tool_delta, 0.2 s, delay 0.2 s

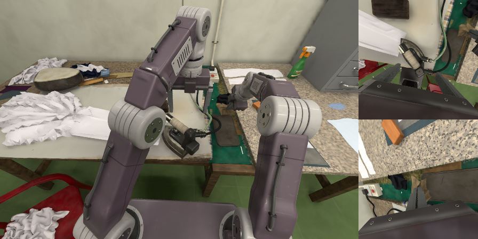R 274 520 578, 0 88 47, 0 47 -88, 2. L 32 354 384, 0 100 0, 100 0 -4, 110. Camera 585, 0 73 68, 100 0 0

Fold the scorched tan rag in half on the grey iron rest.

R500500501500500500499 L500500500500500500500
